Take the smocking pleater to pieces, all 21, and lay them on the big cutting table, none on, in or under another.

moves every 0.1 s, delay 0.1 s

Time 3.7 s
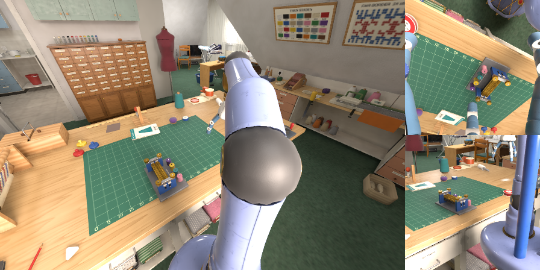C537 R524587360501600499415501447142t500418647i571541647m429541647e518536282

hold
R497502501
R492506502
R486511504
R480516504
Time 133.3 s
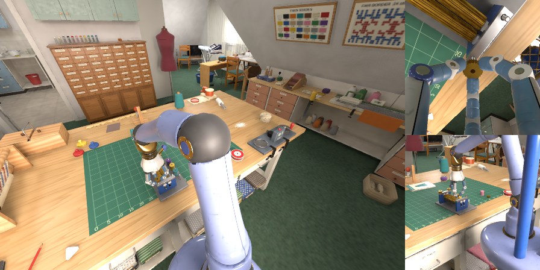C537 R450640354501600502563501422020t500482646i516508646m484510646e501543302

R500493500500504500500
R501492500499507500500
R503491501499510500500
R507494505500513500500
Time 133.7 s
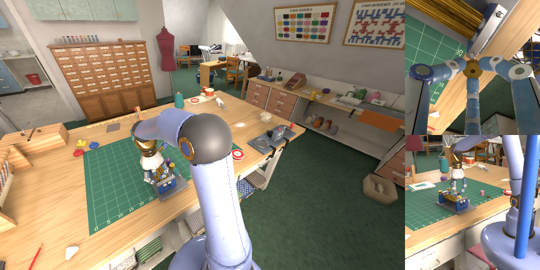C537 R451636354501600501555500417020t500482646i516508646m484509646e502542301

R511498509500515500500
R514500511500517500500
R516500512500519500500
R515500512500519500500
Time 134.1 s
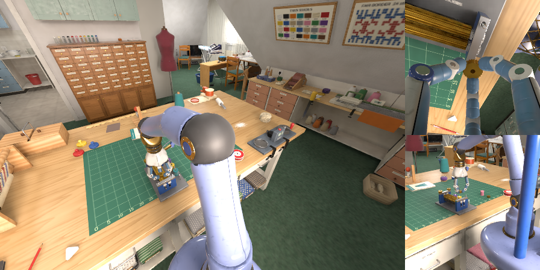C537 R456636358501600501532500405020t500482646i516508646m484509646e503542301

R514500512500519499500
R515500512500519499500
R515500512501519500500
R515499512501519500500
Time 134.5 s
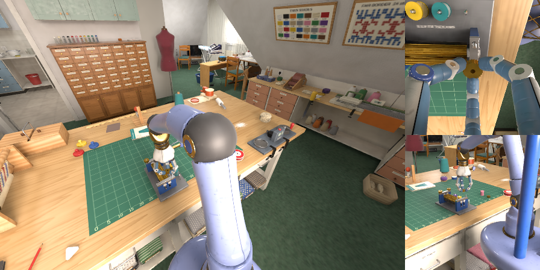C537 R462636363501600501504501400020t500482646i516508646m484509646e504542302

R515499511500519500500
R514500511500519500500
R515501512500520500500
R515500512500520500500
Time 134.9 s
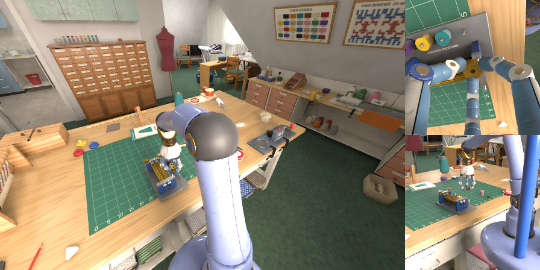C537 R468636368501600500476501403020t500482646i516508646m484509646e505543303

R516500512500519500500
R516500513500519499500
R515500513500519499500
R515500513500519500500
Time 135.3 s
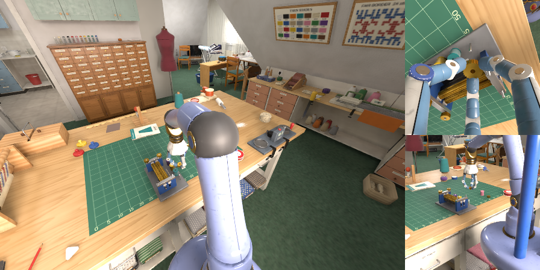C537 R474636373502600499449500414020t500482646i516508646m484509646e505543306

R515500512501519500500
R514501511501519500500
R514502511500519500500
R514503513500519500500
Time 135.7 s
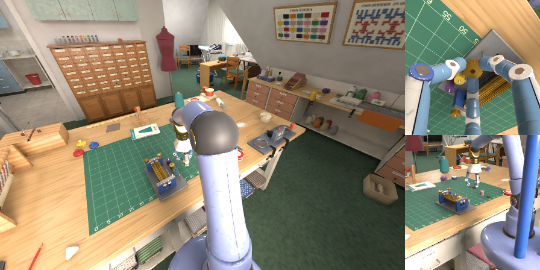C537 R480637378501600499427501432020t500482646i516508646m484509646e506544308

R514505514500519500500
R512506514500519500500
R512505514500520500500
R511506514500519500500
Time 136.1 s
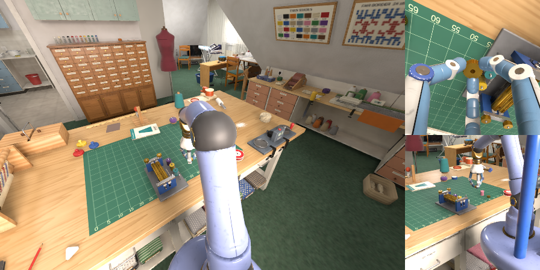C537 R485639384501600499410500456020t500482646i516508646m484509646e506547312

R512506515501519500500
R511506515501519500500
R511505514500520500500
R511506514500519500500t501512494i481490489
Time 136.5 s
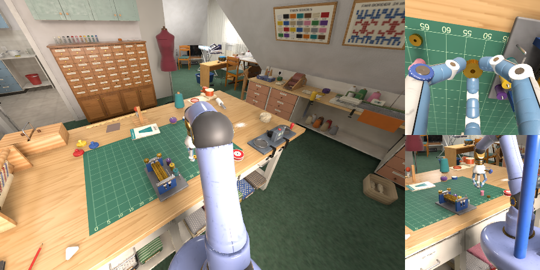C537 R490642391500600499401500483020t500482646i516508646m484509646e505550317

R512507515500519500500
R512507515501519500500
R512506514501519500500
R512505513500519500500
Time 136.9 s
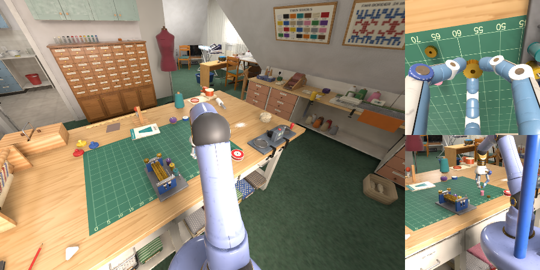C537 R494644397500600499400500509020t500482646i516509646m484509646e505552321

R512506514500519500500
R510508513500519500500
R509510511500519500500t501512495
R507512508501519500500
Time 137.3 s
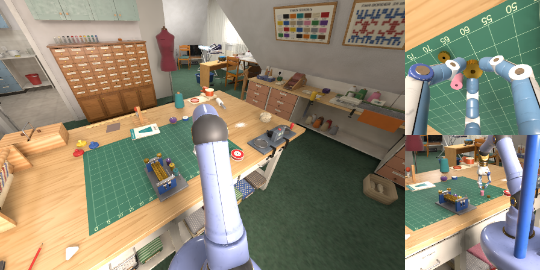C537 R499648403500600498408500540020t500482646i515509646m484509646e505558328

R504514505501519500500
R502516502500519499500
R500518501500519500500
R499518500501520500500
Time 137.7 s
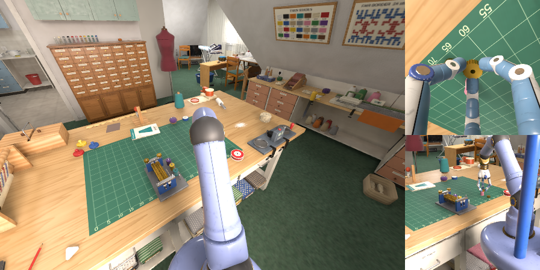C537 R500655405499600498423501564020t500482646i515509646m484509646e503560330

R499518499500519500500
R500516500500517500500
R500514500500515500500
R500512500500512500500
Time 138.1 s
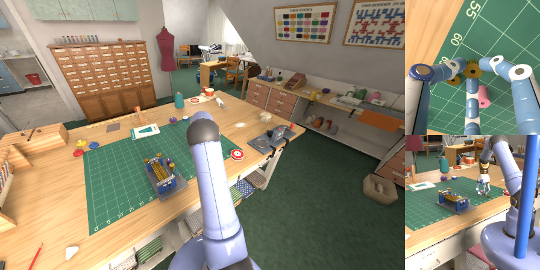C537 R500662406499600499440501580020t500482646i515509646m484509646e501563332

R500510500500509500500
R500509500
R500507500t501512495i482489489m513494494
hold
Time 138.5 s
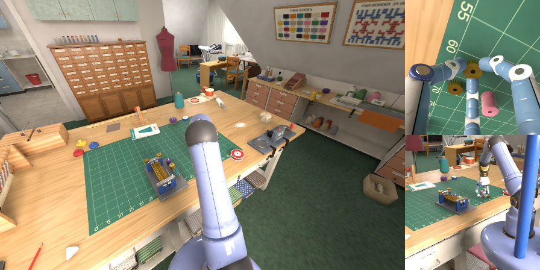C537 R500666406499600499449501586020t500482646i515509646m484509646e500565334

hold
R500500499
hold
hold
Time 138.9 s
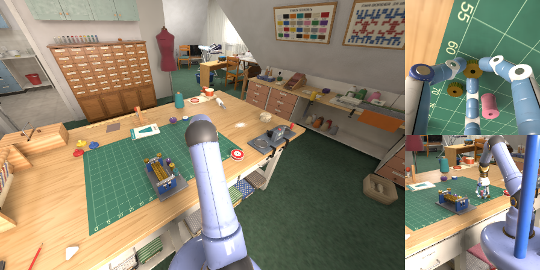C537 R500667406499600499449501586020t500482647i515509646m484509646e500565334

R500501501
R500503501
R500505500
R500504499
hold
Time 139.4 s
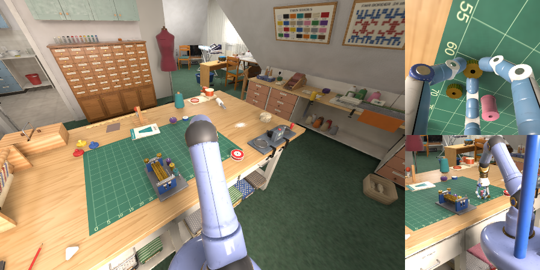C537 R500668406499600499449501586020t500482647i515509646m484509646e500566334

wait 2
Rt501506497i491494495m507497497
Rt500499500i499500500m501500500
Ri501500500m499500500
Rt500499500i501501500m499501500
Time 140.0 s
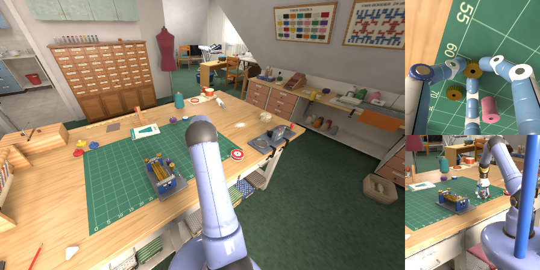C537 R500668406499600499449501586022t500481647i517510647m483510646e500566334

Rt500498500i501501500m498501500
Rt500497500i502501500m498501500
Rt500492500i506504500m494504500
Rt500494500m495503500
Ri504502499
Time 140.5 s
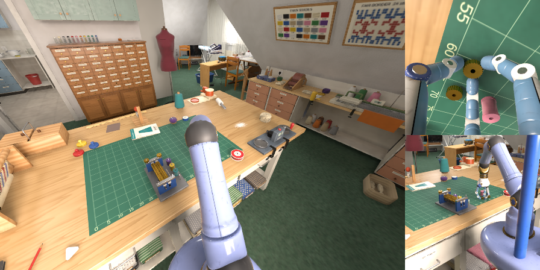C537 R500668406499600499449501586032t500475647i520512647m479512646e500565334

hold
Ri501500500
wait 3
R501496500
R501490500500501500500
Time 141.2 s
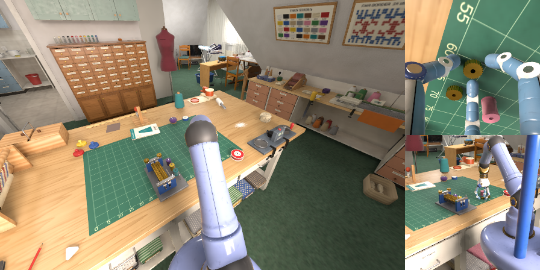C537 R500668406499600499449501586038t500473647i524514647m477514646e500565334

R500481500
R498474500500502500500
R495475499500508500500
R491479499500515500500
